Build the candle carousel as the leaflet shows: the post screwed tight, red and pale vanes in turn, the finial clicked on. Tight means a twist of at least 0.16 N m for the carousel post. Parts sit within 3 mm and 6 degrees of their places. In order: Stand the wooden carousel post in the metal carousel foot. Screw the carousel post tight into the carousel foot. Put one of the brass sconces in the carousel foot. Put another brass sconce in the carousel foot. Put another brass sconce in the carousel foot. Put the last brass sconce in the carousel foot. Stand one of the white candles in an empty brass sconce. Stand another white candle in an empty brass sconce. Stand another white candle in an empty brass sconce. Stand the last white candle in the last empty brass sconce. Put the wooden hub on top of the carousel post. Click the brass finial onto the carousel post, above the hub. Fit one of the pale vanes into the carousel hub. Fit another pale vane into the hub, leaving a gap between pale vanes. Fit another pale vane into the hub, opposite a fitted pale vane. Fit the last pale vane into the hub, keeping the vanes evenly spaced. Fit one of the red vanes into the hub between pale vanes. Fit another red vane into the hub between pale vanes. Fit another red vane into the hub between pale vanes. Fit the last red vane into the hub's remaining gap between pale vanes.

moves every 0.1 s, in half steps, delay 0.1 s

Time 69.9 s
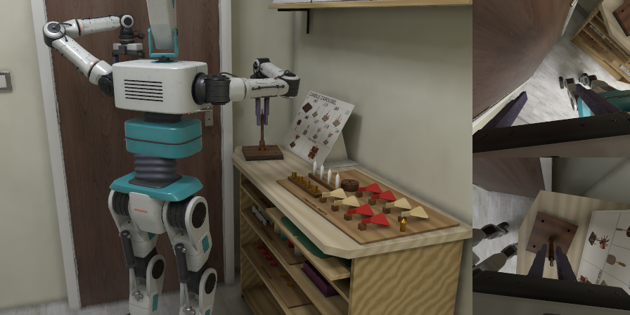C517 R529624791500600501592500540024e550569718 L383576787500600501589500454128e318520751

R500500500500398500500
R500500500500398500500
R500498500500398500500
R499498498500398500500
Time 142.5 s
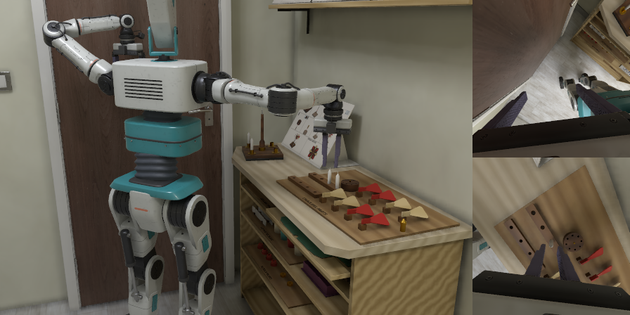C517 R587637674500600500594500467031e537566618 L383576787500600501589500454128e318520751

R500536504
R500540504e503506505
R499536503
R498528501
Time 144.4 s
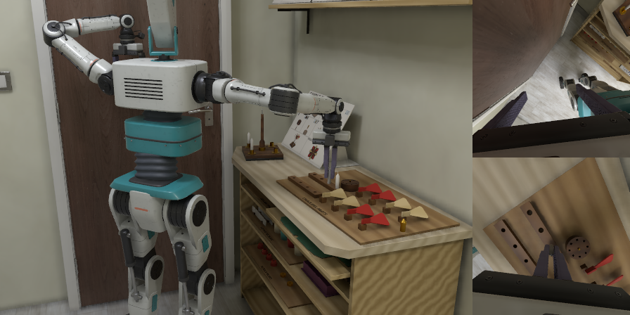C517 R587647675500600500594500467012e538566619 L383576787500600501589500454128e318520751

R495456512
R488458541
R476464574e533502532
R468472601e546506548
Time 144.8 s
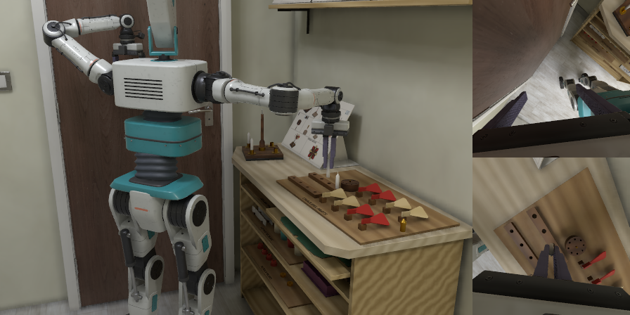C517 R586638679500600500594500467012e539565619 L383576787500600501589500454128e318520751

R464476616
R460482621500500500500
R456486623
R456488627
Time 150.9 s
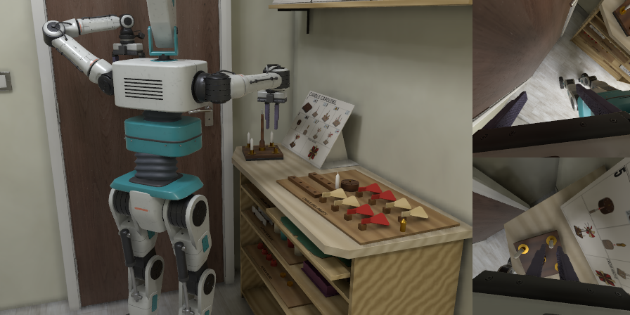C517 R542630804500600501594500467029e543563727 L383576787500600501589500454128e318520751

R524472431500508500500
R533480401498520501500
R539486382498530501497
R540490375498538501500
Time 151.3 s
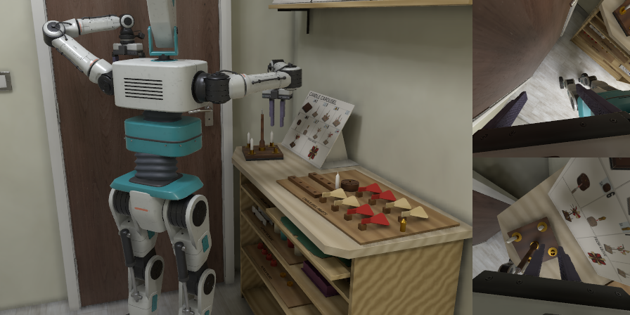C517 R550625784501600501589500454034e556561708 L383576787500600501589500454128e318520751

R542496374499544503500
R542500374499546503500
R539504373496546502500
R539504373496544502500
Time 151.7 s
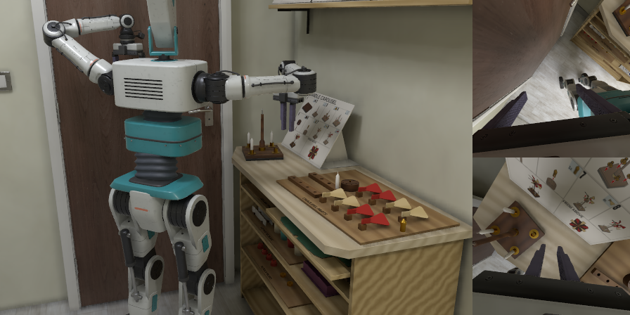C517 R558624760501600502571501430031e562561687 L383576787500600500589500454128e318520751

R540506375498544501500
R543506376498546501500
R544506375496546502500
R544506373496544502500
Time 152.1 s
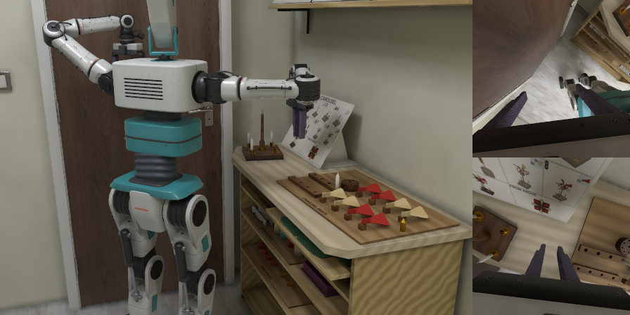C517 R568625729501600501540501408031e560563653 L383576787500600501589500454128e318520751

R541506372498544501500
R543504371498544501500e448512401
R544504370498544501500e444518412 Le500504500
R544508373498544501500e441516423
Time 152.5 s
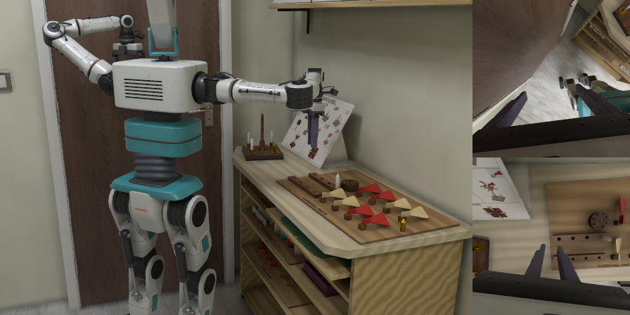C517 R578626700500600501507501400031e548566631 L383576787500600501589500454128e318520751

R542514374498544501500e441510432
R540520375497542499500e445506443
R537522383497538499500e451504454
R532524402497528499500e460506467
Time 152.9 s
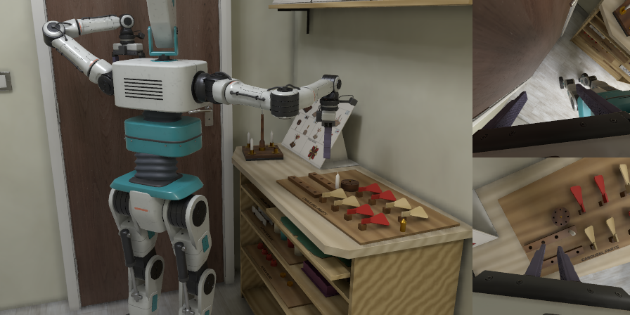C517 R587630673500600500475500403031e536568617 L383576787500600501589500454128e318520751

R525526423500516500500
R517524450500508500500
R509520475
R504510491
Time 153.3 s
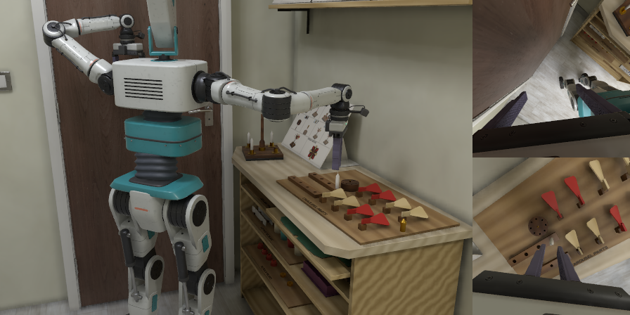C517 R590635661499600501467500406031e532569614 L383576787500600501589500454128e318520752

hold
R500500500
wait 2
R503502501
R505506502
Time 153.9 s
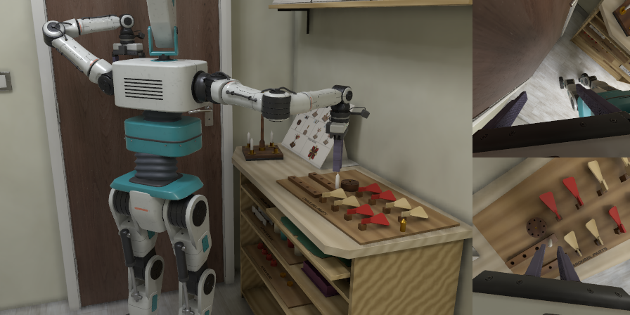C517 R591636660500600500467500406031e532569614 L383576787500600501589500454128e318520751

R504512503
R503520501499500498500
R503532501
R501542502
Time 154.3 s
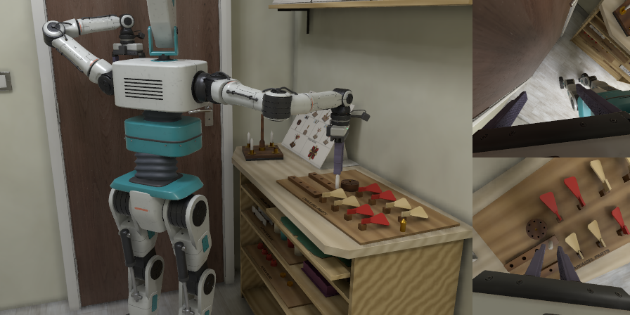C517 R592640661500600500467500406031e532568614 L383576787500600501589500454128e318520752

R501538502e505508504
R501530502
R501518502500500500500
R500510500
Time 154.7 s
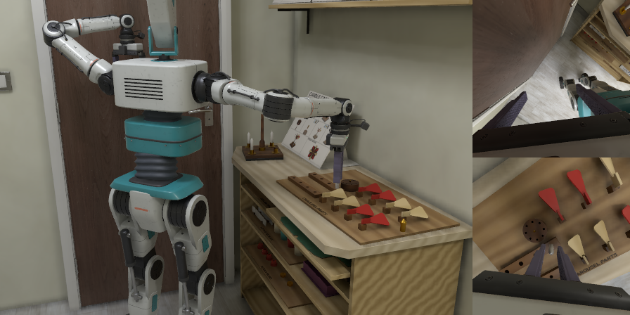C517 R592647661500600500467500406031e533569615 L383576787500600501589500454128e318520751

hold
hold
R500500500500500500469
hold
hold
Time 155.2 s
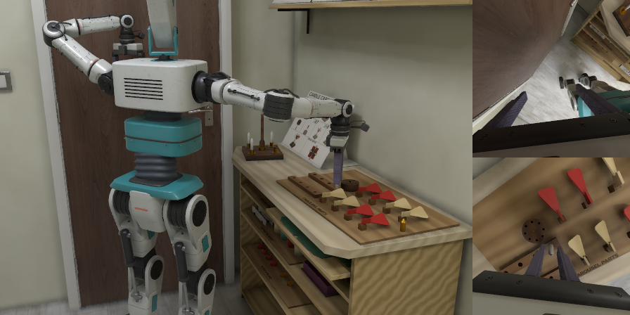C517 R592648661500600499467499406031e533569615 L383576787500600501589500454128e318520751

hold
hold
hold
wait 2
R500486500
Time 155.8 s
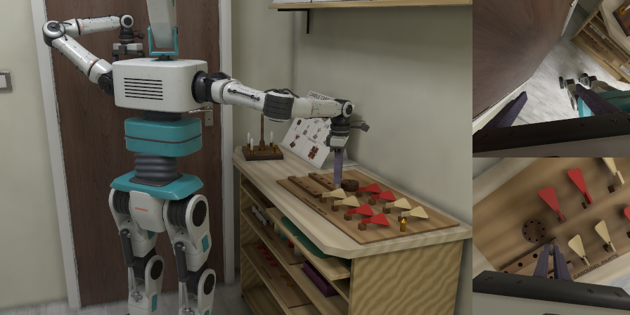C517 R592648661500600499467499406012e533569615 L383576787500600501589500454128e318520752

R501468502
R496448509
R491434525e505500504
R480432556
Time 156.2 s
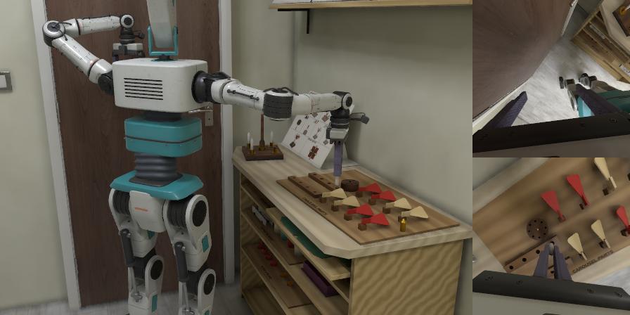C517 R591637663500600500467500406011e533569615 L383576787500600501589500454128e318520752

R468438585
R459452603
R456464614
R453478620
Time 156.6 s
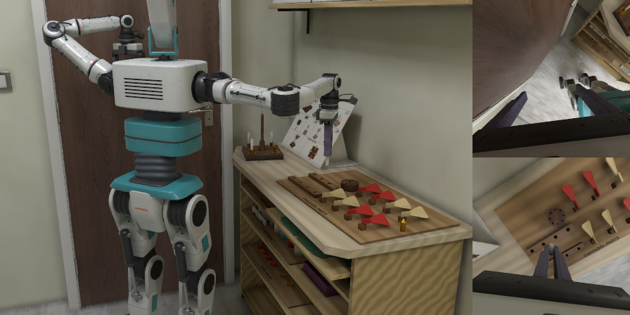C517 R583626685500600499467499406012e542567623 L383576787500600501589500454128e318520751

R449488622
R449492622
R451494621
R450496624
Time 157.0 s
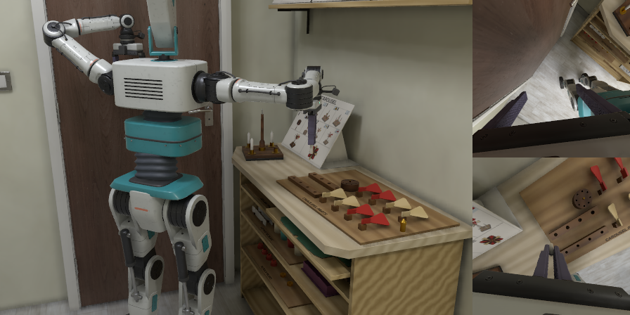C517 R573624709500600499467499406012e551565635 L383576787500600501589500454128e318520751

R450496624
R450502624502500499500e534488611
R449510622
R452514623
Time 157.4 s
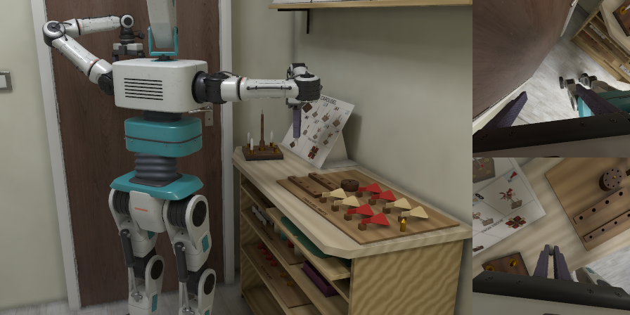C517 R561624736500600499467499406012e561563659 L383576787500600501589500454128e318520751

R453520625
R455524621
R458528613
R466532593
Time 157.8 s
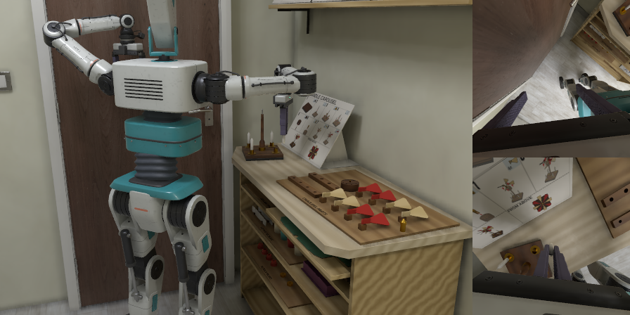C517 R549629765500600498467499406012e561562693 L383576787500600501589501454128e318520751

R475532572
R485528544
R493522522
R499512507
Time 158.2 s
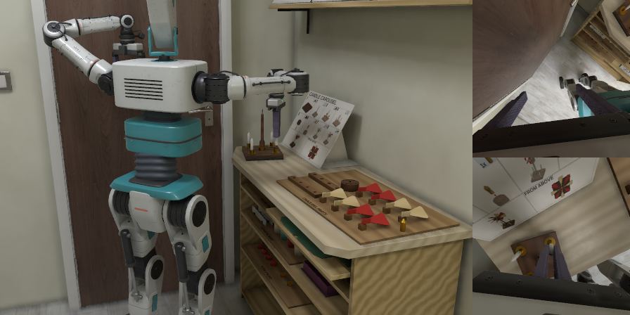C517 R545635777501600499467499406012e558565704 L383576787500600501589500454128e318520751

R500504500
hold
hold
R502502499
R500506500
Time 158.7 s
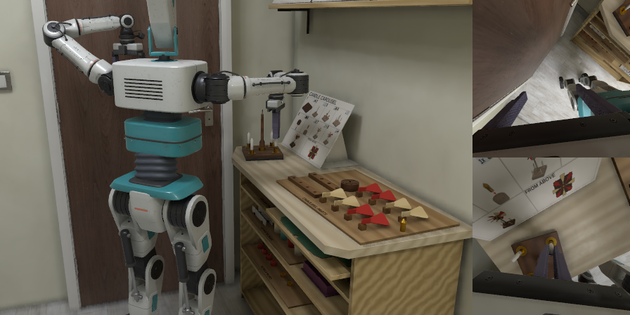C517 R545636777501600500467500406012e558565704 L383576787500600501589500454128e318520751

R500508500
R500508500
R500506500
R500504500
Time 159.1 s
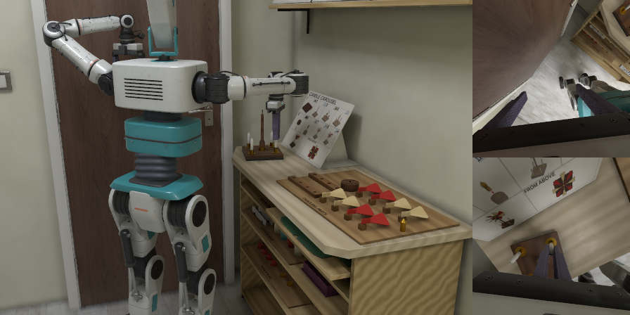C517 R545638777500600499467500406012e558566704 L383576787500600501589500454128e318520751

hold
hold
hold
R498502501
R498504501
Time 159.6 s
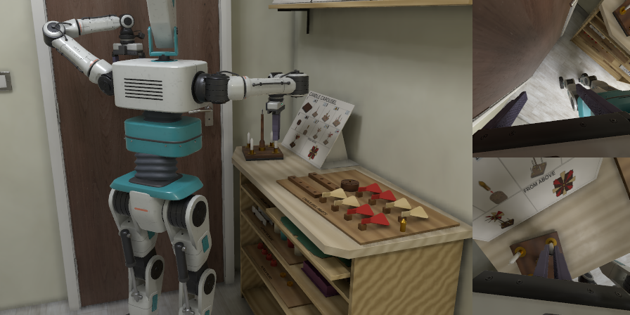C517 R545638777500600499467500406012e558566704 L383576787500600501589500454128e318520751

R500508500
R500512500
R500518500e499498503
R501520502e497500504
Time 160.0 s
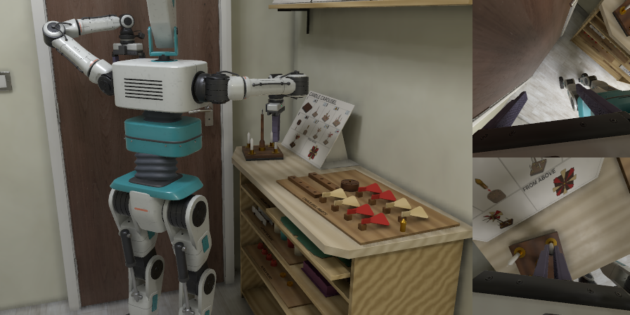C517 R545640777500600499467500406012e558567704 L383576787500600501589500454128e318520751

R501516502
R500512500
hold
hold
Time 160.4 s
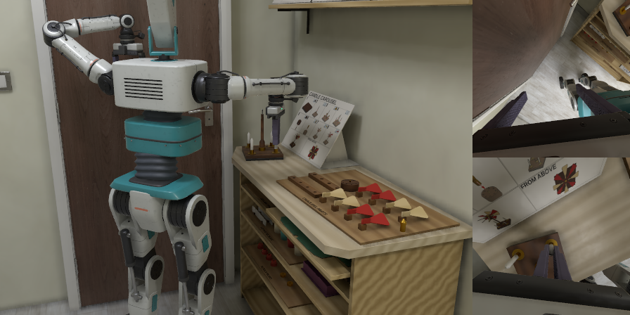C517 R545643777501600499467500406012e557567705 L383576787500600501589500454128e318520752

R500502500500500500517
hold
hold
hold
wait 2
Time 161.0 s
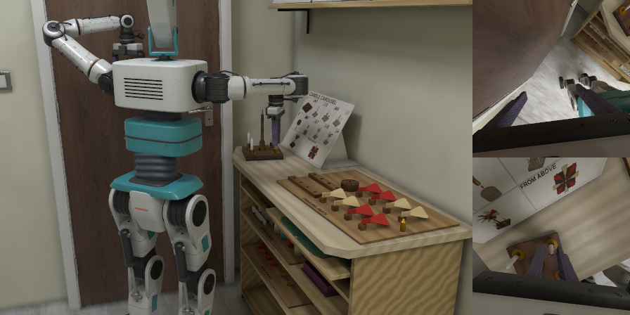C517 R545644777501600499467500406029e557567705 L383576787500600501589500454128e318520751

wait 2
R500484500
R500468500
R500454500
R499448498
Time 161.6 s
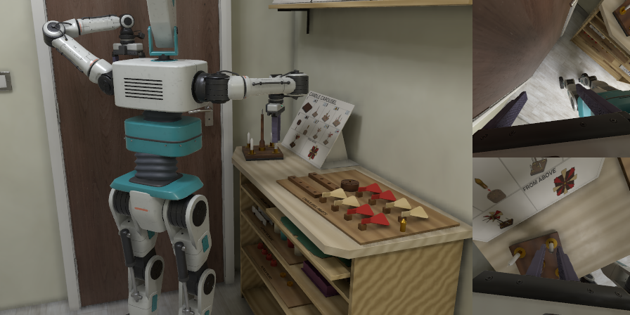C517 R545637777501600500467500406029e558565704 L383576787500600501589500454128e318520752

R502448495
R507454487499500498540
R519466463500498500540
R532478433500498500540
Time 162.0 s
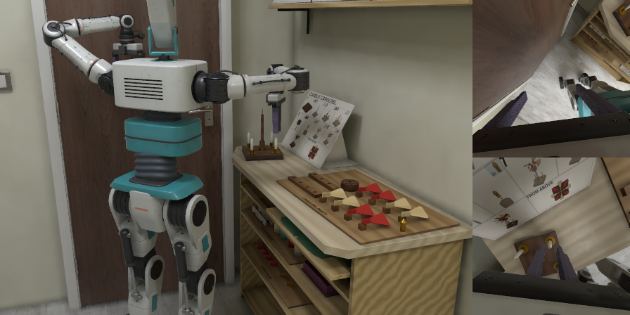C517 R546628775501600500467500405029e558562703 L383576787500600501589500454128e318520752

R551490408500496500540
R562498390498492501540
R564504382498492501529
R562506381498492501500
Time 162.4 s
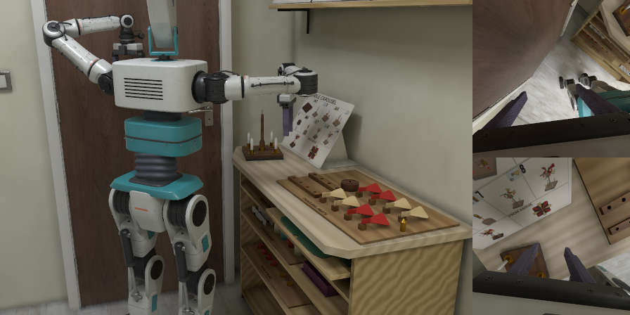C517 R560626750501600500472500404090e563562676 L383576787500600501589500454128e318520752

R563510383498490501500
R563514385500490500500
R563516385500492500500
R564516382498492501500
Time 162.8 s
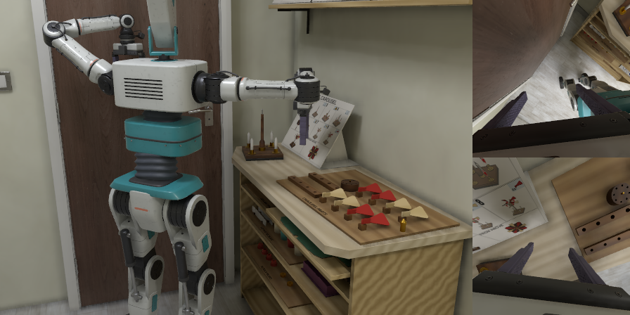C517 R572629728501600501478501402092e560564656 L383576787500600501589500454128e318520752

R566516381498492501500
R567518383498490501500e461506426
R565522384497490499500e462510436 Le500502500
R566526386499492498500e465508446
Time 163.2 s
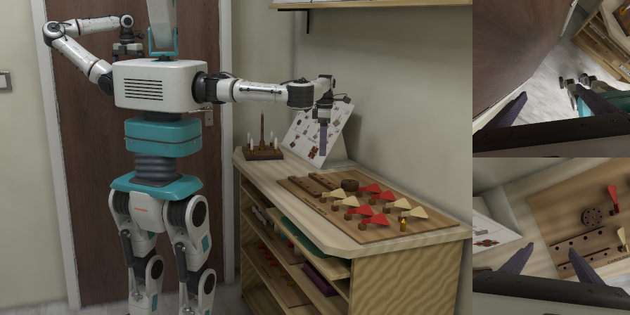C517 R589633698500600500486500401092e550565634 L383576787500600501589500454128e318520751

R564530389500492500500e469504458
R560534391498492501500
R552534409499492498500
R537534428
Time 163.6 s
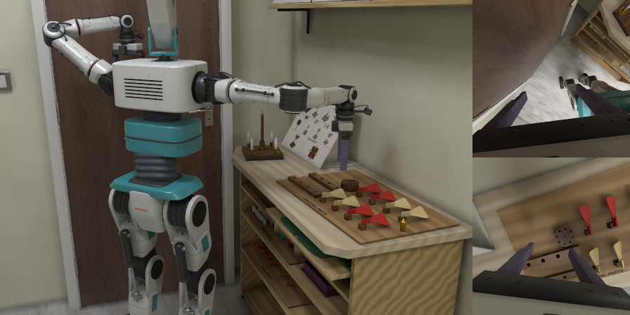C517 R602641676499600500492500400092e545566627 L383576787500600501589500454128e318520752

R522530457
R511524478
R505514493
hold
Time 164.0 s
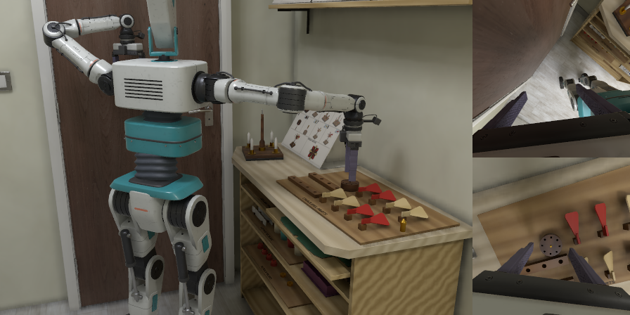C517 R605646669500600500493500400092e545566626 L383576787500600501589500454128e318520752

hold
hold
R501508502
R501520502
R501530502
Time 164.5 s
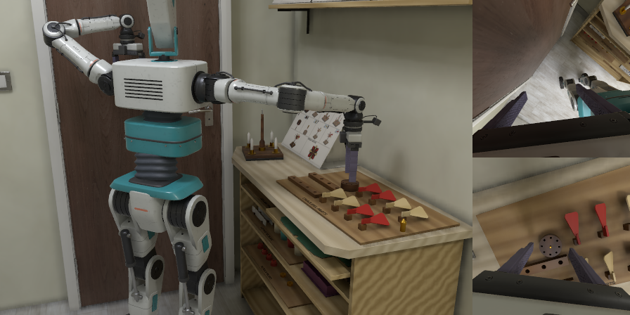C517 R605646669500600500493500400092e545565626 L383576787500600501589500454128e318520752

R501534502
R499530503
R498524501
R500514500
